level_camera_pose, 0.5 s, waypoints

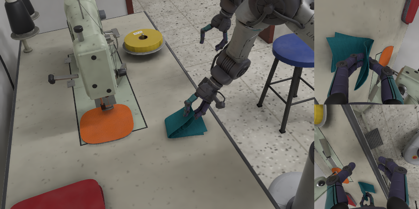R 113 482 848, -42 91 4, 90 42 -9, 39, tips 0 -25 96, 8 25 97, -8 25 97. L 26 545 609, -67 71 -20, -69 -70 -20, 1, tips 0 4 97, 8 -9 96, -8 -9 96. Camera 594, -6 64 77, 100 10 0
R528620462458591504590542491039t500500500i500500500m500500500 L507636402433571480431430480001t500500500i500500500m500500500

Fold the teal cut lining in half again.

R528620462458591504590542491040 L510641401426566484436424486000t500487493i500508497m500507497
